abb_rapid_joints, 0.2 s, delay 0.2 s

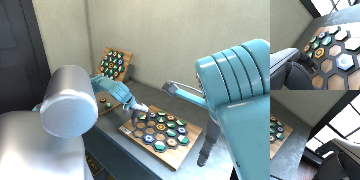R joints 155 59 -64 107 99 -115 50, 482 -297 295, 0 0 -100, 100 0 0, 96, tips 15 -12 123, 21 106 124, 4 106 125. L joints 121 31 -74 124 67 -98 79, 552 71 68, 0 0 -100, -99 15 0, 49, tips 15 -15 125, 21 -79 125, 4 -78 125. Torso joints 29. Base. Camera 199 -374 550, 51 73 -46, 83 -56 3
T_ROB_R: MoveAbsJ [154.9,59.1,-64.5,106.9,99.4,-115.5,50.2], vmax, fine, tool0;
T_ROB_R: g_MoveTo 96.0;
T_ROB_R: Set_thumb [15.1,-11.9,123.1];
T_ROB_R: Set_index [21.2,105.6,124.3];
T_ROB_R: Set_middle [4.1,106.2,125.3];
T_ROB_L: MoveAbsJ [121.2,31.2,-73.8,124.2,66.9,-98.2,79.2], vmax, fine, tool0;
T_ROB_L: g_MoveTo 48.5;
T_ROB_L: Set_thumb [14.7,-14.8,124.6];
T_ROB_L: Set_index [21.2,-78.6,125.5];
T_ROB_L: Set_middle [3.6,-78.2,125.4];
Set_torso [29.2];
Set_base [0.0,0.0,0.0];

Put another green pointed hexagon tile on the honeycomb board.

T_ROB_R: MoveAbsJ [155.0,59.0,-64.5,106.9,99.4,-115.5,50.2], vmax, fine, tool0;
T_ROB_L: MoveAbsJ [119.8,49.9,-70.5,130.4,69.7,-98.1,75.2], vmax, fine, tool0;
T_ROB_L: g_MoveTo 48.9;
T_ROB_L: Set_thumb [14.8,-14.6,124.6];
T_ROB_L: Set_index [21.2,-78.1,125.5];
T_ROB_L: Set_middle [3.7,-78.3,125.4];
Set_base [0.0,0.1,0.0];
